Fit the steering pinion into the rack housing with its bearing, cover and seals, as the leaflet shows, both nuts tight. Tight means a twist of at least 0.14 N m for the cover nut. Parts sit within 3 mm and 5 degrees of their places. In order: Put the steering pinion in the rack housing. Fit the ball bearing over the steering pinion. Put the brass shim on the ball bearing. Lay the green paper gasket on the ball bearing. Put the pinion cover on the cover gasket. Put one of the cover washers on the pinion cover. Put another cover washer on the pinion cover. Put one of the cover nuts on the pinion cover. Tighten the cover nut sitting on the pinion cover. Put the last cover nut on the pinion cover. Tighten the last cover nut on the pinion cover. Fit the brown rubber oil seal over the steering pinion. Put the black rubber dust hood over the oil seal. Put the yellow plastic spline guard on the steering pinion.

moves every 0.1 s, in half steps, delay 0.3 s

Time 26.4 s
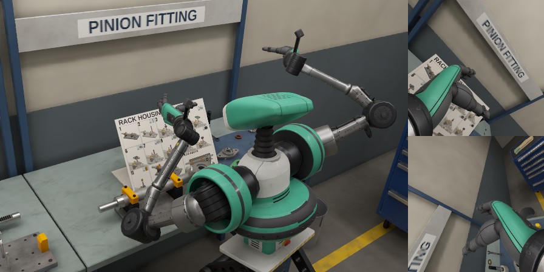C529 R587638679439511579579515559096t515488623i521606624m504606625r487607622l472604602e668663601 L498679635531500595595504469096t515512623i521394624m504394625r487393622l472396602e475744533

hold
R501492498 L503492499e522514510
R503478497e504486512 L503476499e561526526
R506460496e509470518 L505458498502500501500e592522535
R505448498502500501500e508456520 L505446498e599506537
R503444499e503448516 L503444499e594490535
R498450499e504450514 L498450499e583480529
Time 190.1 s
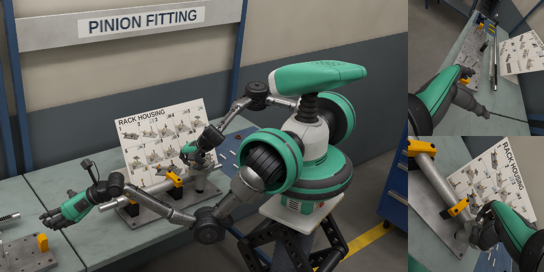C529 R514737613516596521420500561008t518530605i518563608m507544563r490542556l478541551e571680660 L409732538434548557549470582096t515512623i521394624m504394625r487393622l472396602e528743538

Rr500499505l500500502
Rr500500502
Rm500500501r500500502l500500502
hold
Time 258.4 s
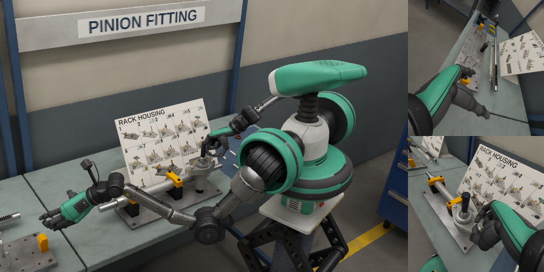C529 R532733626484591463409500542002t517534607i518557608m507545563r490543556l478542551e622681696 L409732538433548557549470582096t515512623i521394624m504394625r487393622l472396602e528743538

R500514500
Ri502493495
hold
hold
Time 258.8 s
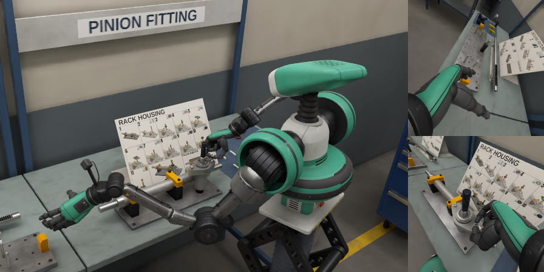C529 R532736626483591463409500542002t517534607i518557608m507545563r490543556l478542551e621683696 L409731538433548557549470582096t515512623i521394624m504394625r487393622l472396602e528743538

R500500500502512501500
R502500501502524501500e480502495
R502500501500530500500
R502502501500530500500
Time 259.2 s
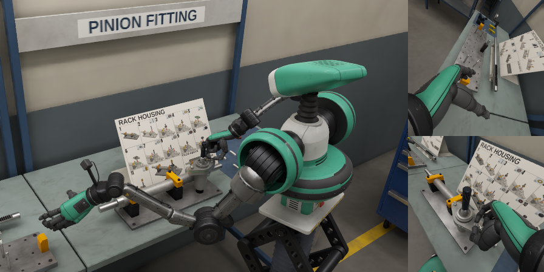C529 R532737626483591463409500542002t518534606i519557608m507545563r490543556l478542551e621683696 L409732538433548557549470582096t515512623i521394624m504394625r487393622l472396602e528743538

R502502501500530500500
R500500500500528500500
R499500502500518500500
hold
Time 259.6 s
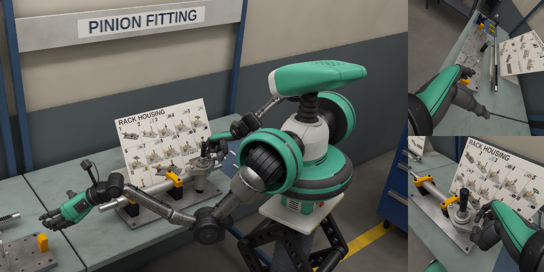C529 R532737627477592467418500557002t518534606i520557608m507545563r490543556l478542551e617684695 L409732538433548557549470582096t515512623i521394624m504394625r487393622l472396602e528743538

R499500502500502500500
hold
hold
Rt500503499i500496498
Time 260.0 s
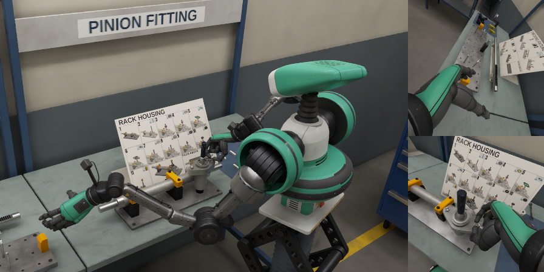C529 R532737627472591471426500568002t518534606i520557608m507545563r490543556l478542551e613686693 L409732538433548557549470582096t515512623i521394624m504394625r487393622l472396602e528743538

Rt500501500i500499500
Rt500499500i500501500
Rt500498500i500502500
Rt500497500i500503500
